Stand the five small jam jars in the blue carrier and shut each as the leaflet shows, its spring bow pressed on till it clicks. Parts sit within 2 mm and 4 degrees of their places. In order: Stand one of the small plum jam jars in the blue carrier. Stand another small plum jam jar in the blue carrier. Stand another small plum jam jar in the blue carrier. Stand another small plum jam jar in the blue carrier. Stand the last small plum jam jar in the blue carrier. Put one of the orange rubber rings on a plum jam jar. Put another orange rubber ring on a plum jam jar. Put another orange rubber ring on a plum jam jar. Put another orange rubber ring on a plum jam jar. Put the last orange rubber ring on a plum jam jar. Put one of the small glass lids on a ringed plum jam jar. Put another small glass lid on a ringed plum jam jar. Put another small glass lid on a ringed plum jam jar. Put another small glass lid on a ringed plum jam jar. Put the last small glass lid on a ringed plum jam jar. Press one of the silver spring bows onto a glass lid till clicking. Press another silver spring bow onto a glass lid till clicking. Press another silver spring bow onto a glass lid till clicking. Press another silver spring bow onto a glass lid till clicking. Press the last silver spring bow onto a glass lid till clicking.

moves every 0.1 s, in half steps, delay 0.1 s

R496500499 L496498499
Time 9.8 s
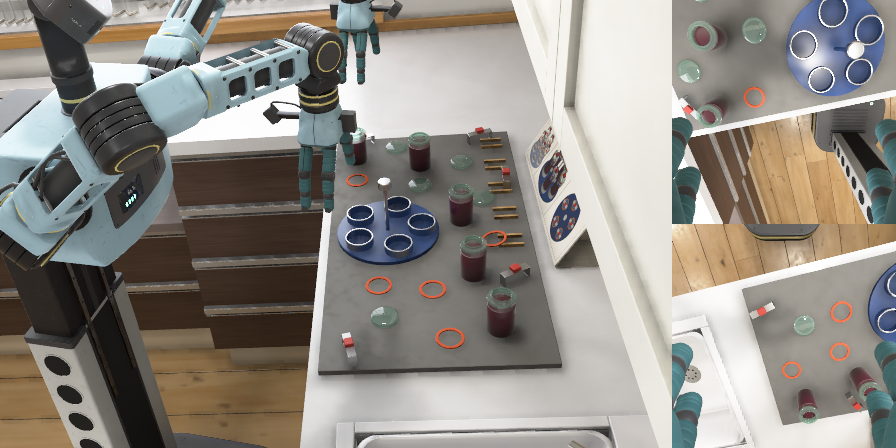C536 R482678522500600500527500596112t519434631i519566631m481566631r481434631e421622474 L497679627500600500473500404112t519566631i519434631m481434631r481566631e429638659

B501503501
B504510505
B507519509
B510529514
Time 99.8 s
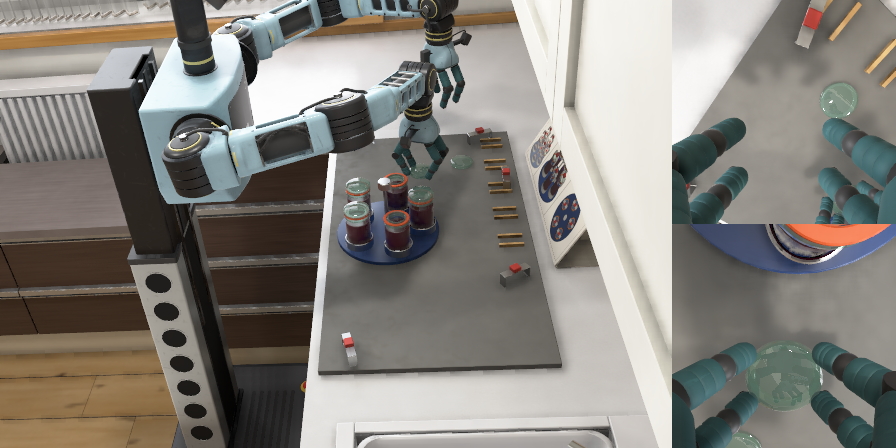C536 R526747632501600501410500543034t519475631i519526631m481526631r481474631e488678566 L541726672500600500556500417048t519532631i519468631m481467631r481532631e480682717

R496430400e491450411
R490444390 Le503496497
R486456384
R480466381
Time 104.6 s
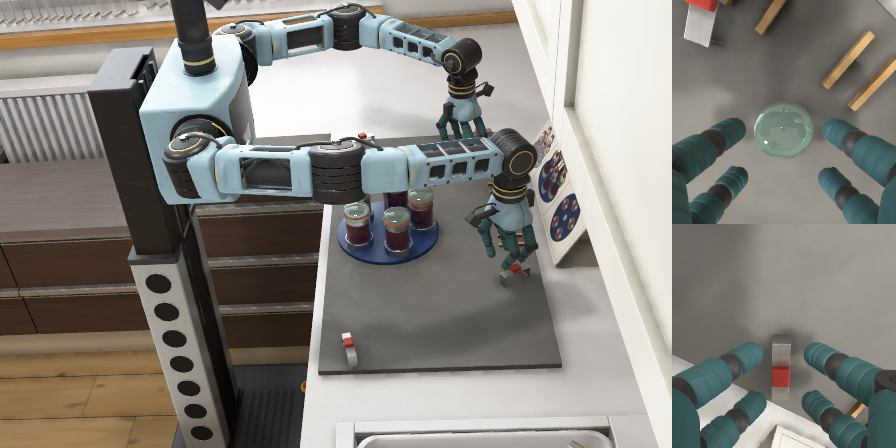C536 R559746548499600500453500588026t519479631i519521631m481520631r481479631e484681530 L551751656500600500556500417048t519532631i519468631m481467631r481532631e489691702

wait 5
L498498501
hold
hold
hold
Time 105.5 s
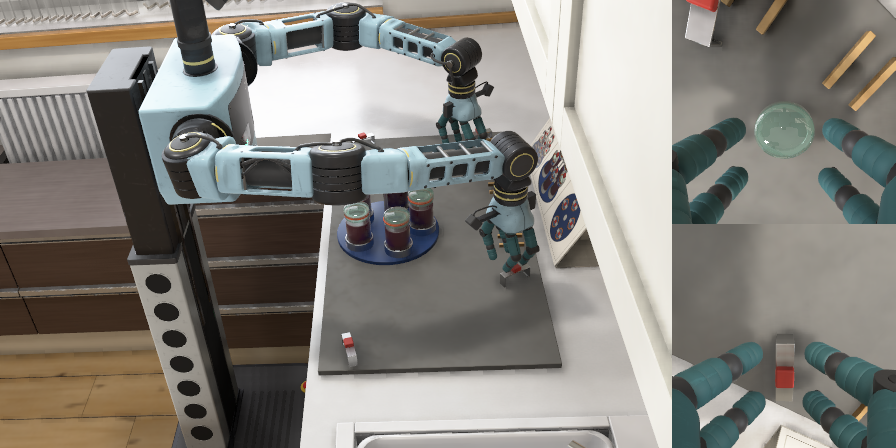C536 R559746548500600500454500589026t519479631i519521631m481521631r481479631e484681530 L551751656500600500557500417048t519532631i519468631m481467631r481532631e489691702

L498524499
L498546499
L496552499
L496542501500498500500
L498524501
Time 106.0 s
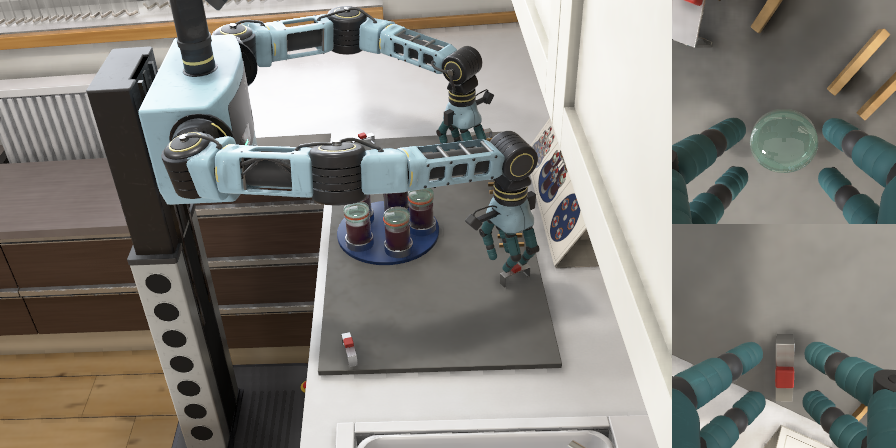C536 R559746548500600500454500589026t519479631i519521631m481521631r481479631e484681530 L552757656500600500556500417048t519532631i519468631m481467631r481532631e489694701

hold
hold
hold
Lt500495500i500505500m500505500r500495500
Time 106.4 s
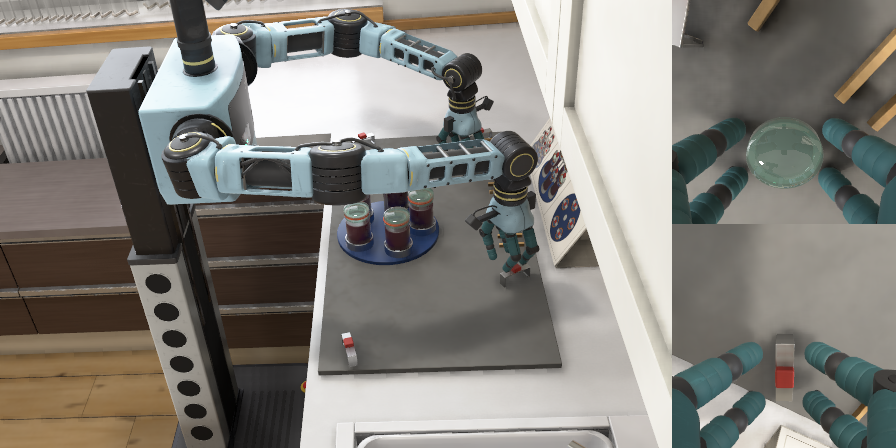C536 R559746548500600500454500589026t519479631i519521631m481521631r481479631e484681530 L551760656500600500557500418048t519532631i519468631m481467631r481532631e489695701

hold
Lt500495500i500505500m500505500r500495500
Lt500495500i500505500m500506500r500495500
Lt500495500i500505500m500506500r500495500
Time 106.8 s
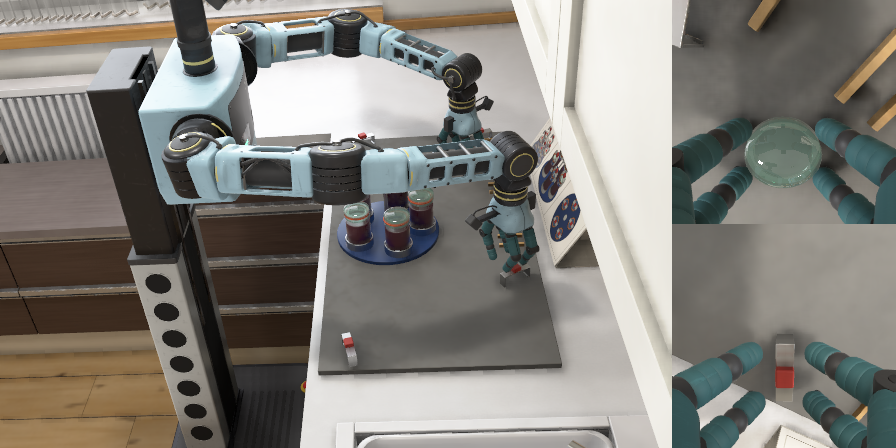C536 R559746548500600500454500589026t519479631i519521631m481521631r481479631e484681530 L551760656500600500557500418038t519527631i519473631m481471631r481528631e489695701

Lt500495500i500501500m500501500r500499500
Lt500498500i500504499m500505499r500496499
Lt500497499i500508498m500509498r500492498
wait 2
L496492499m500507498
L495476497
